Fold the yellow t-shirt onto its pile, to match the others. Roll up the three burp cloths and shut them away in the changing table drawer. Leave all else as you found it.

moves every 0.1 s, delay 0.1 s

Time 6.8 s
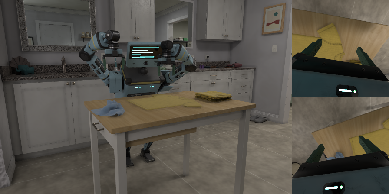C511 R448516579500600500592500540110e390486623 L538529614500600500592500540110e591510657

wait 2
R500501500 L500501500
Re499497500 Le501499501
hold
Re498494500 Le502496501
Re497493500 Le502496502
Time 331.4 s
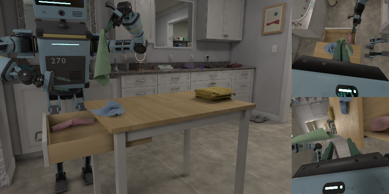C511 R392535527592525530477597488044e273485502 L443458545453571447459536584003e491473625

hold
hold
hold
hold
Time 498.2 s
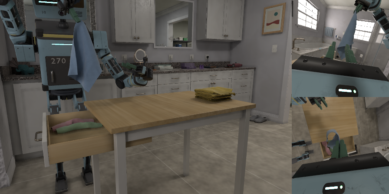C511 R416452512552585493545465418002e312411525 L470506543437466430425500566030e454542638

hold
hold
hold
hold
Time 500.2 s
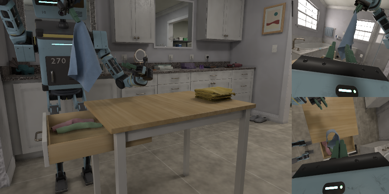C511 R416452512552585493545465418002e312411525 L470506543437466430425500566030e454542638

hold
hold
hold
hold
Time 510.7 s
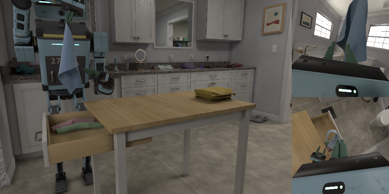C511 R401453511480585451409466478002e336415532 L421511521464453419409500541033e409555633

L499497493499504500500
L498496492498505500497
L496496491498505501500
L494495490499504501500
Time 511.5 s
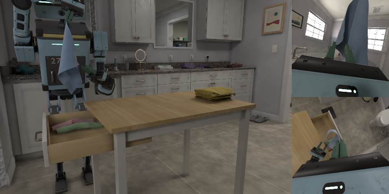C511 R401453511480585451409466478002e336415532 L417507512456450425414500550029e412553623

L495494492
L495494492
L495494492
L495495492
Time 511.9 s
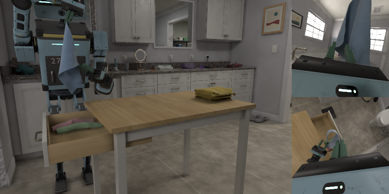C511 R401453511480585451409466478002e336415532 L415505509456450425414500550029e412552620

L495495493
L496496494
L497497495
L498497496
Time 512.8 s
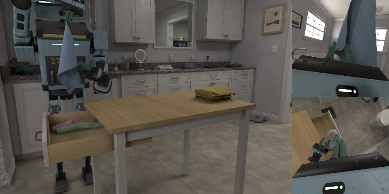C511 R401453511480585451409466478002e336415532 L413503505456450425414500550029e412551617

hold
hold
hold
hold
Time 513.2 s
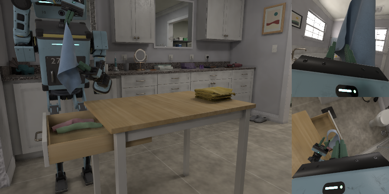C511 R401453511480585451409466478002e336415532 L413503505457450425414500550029e412551617

hold
L500500500500501500471
hold
hold
hold
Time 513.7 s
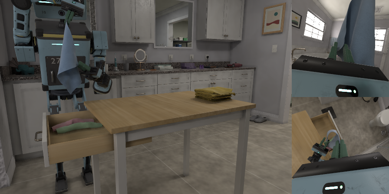C511 R401453511480585451409466478002e336415532 L413503505456450426414500551002e413551617

hold
hold
hold
hold
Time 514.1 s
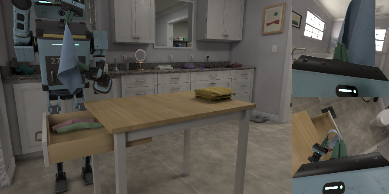C511 R401453511480585451409466478002e336415532 L413503505456450426414500551002e413551617

hold
hold
hold
R500501500499499500500 L501500501501500499500
R500501499499498500500 L502500501
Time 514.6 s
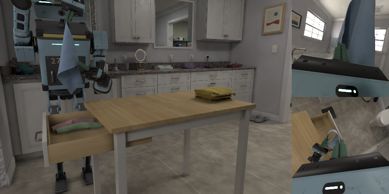C511 R401453511480585451409466477002e335415532 L413503505456450426414500551002e413551617

R499501499499497499500 L503500502501501499500
R499501499499497499500 L503500502501501498500
R499501500499497499500 L503499501502501498500
R499501500500496499500 L503499501502501499500
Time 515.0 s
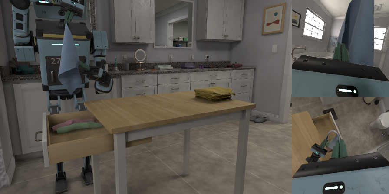C511 R401454511483584449409466474002e333415531 L414502506454453425415501552002e416551617

R499502500499495499500 L504500503502501498500
R499502499499495498500 L504500503502501498500
R499502499499494498500 L505499503502501498500
R499502499499493498500 L506499503502502497500e509499501
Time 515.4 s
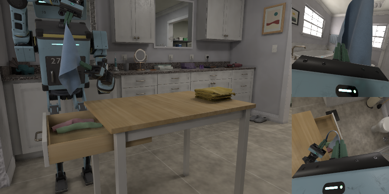C511 R400455510489584447411468468002e330414529 L416502507451456424415501553002e421551619

R499503499498493498500 L506499503503502497500
R500503499498493498500 L507498503503502497500
R499503499499492498500 L507498504503502496500
R499504499499490497500 L508499505504502496500
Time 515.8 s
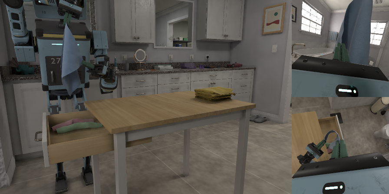C511 R400456510499583444415470457002e325414526 L419502509447463424417503556002e427550619

R498505498498489497500 L508498505504503496500
R498505498498489497500e485510485 L508497505504503495500
R499505499499488496500e485514482 L509497506504503495500
R500506498499487496500e484515482 L510498506505503495500
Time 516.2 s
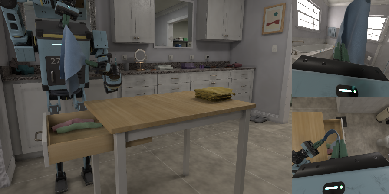C511 R399458509511581443421472446002e318418520 L422501511442471424420505559002e436548621

R499506498498486496500e483517481 L510497506505504494500
R499507499498486495500e481517483 L510497507505504494500
R499508498499486495500 L510496507506504494500
R499508498500485495500 L510496507506504494500
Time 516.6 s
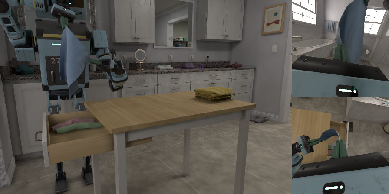C511 R399461509528578445432476431002e310425513 L427500514436482426424507564002e446544622

R499507499500484495500 L510494506506504493500
R500509498499484495500 L510495507506504493500
R500509498500484494500 L510495507506504493500
R500509498501483494500 L511495507506504494500
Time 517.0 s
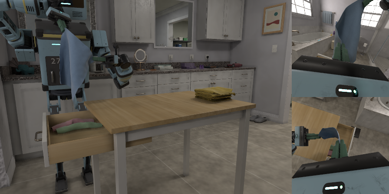C511 R399465508546575453448480417002e300432507 L431497517430496428428508569002e456538622

R501509498501483494500 L511495507506505494500
R501510498501484494500 L510495507507505493500
R501510499501484494500e479520494 L510495507507504493500
R501509499501484495500 L510495507506504493500
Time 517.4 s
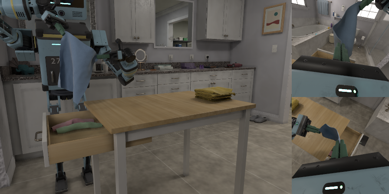C511 R399469507565570470472485405002e290442503 L436495521426511434434507575002e465530621

R501510499502484495500 L509494507506504493500
R502510499503484495500 L508494507506504494500
R502510499502485495500 L508495506506504494500
R502509499502486496500 L508495505505504494500
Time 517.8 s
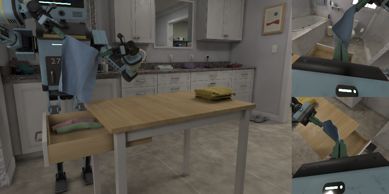C511 R400473507574566487492489401002e284451501 L439493523424523439439506579002e471523619

R502509499503486496500 L507494505505504494500
R502508499503487496500 L506494505505503495500
R502508499502488496500 L506494505505503495500
R502508500502488497500 L506495504505503495500
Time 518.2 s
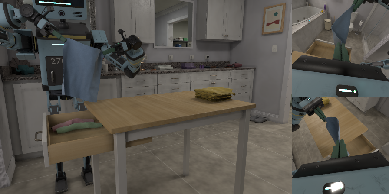C511 R401477506578562504511493401002e282460500 L442490526423534445444505582002e476516617

R502507500503489497500 L505495504504503495500
R502507500503490497500 L505496504504502496500
R502507500502491498500 L505496503504502496500
R502506500502492498500e504508499 L504496503503502497500
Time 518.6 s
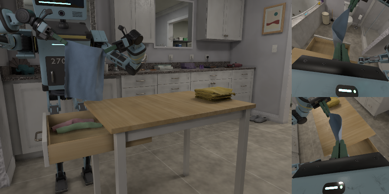C511 R401480506579558519527496404002e283466499 L445488527424542451447503585002e478511615

R502505500502492498500 L502496503503502497500
R501505500501493498500 L502497503503502497500
R501506500501494499500 L502498502502502497500
R501503500502495499500 L502497501502502498500
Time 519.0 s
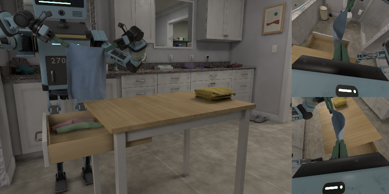C511 R402482506578555529537497407002e285470499 L446487529424548455450502586002e479507614

R501503500502495499500 L502498501502501498500
R501504500501495500500 L501498501501501498500
R502503501501496500500 L501498502501501499500
R502502500501497499500 L501497502501501499500
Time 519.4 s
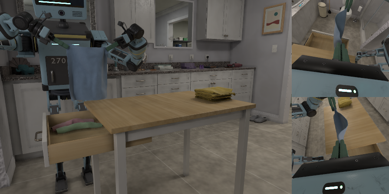C511 R403484506576554536544499410002e287473498 L447486529425551458451501587002e480505613

R501503500501497499500 L502498501501501499500
R500503500501497500500 L501499500501501499500
R500501500500498500500 L500500500
L500500501501500499500
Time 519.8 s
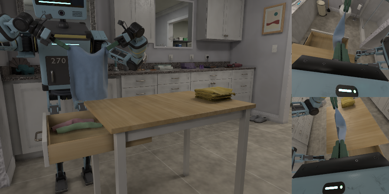C511 R403485506575553540548500412002e289474498 L447485529425553459453500588002e480504612

hold
L500499500500500500500
hold
hold
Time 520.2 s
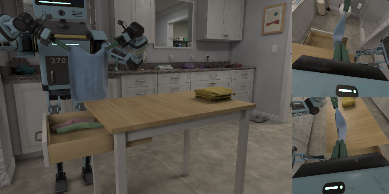C511 R403485506575553540548499412002e289474498 L447485530426553460452500588002e480504612

hold
hold
hold
hold
R499500499502500501500 L500501501502500501500
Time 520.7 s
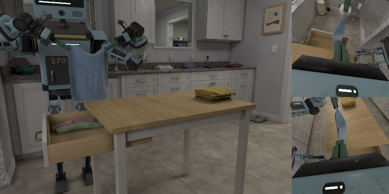C511 R403485506575553540548499412002e289474498 L447485530426553460452500588002e480504612

R498501499505500502500 L501501501504500502500
R498501499506500503500 L501501501506500503500
R498501500506500503500 L501501501506500503500
R497501500506500503500 L501501502506500503500
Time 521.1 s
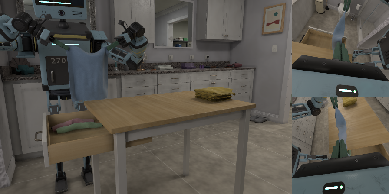C511 R402485506573553544548508412002e289475498 L448485530423553464452492588002e480503611

R496502500507500504500 L501501502507500504500
R497501499507500504500 L501501501507500504500
R497501499507500504500 L500501501507500504500
R497502499508500504500 L500502501508500504500
